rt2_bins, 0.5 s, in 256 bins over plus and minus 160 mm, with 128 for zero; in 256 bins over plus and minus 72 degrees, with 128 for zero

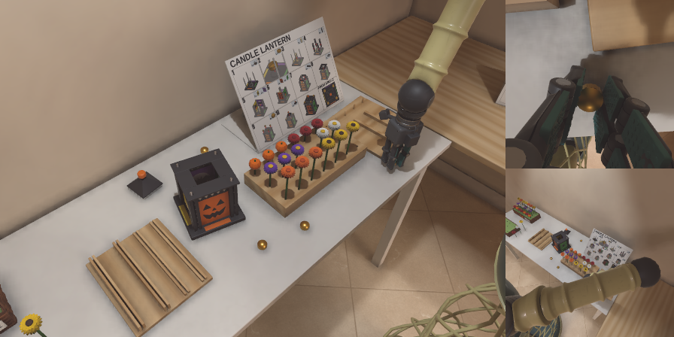R 445 -413 36, 0 0 -100, -56 -83 0, 22. Base. Camera 311 510 878, 40 -56 -73, -82 -57 0

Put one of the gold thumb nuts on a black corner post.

0 128 129 159 128 128 128 228 128 128 128
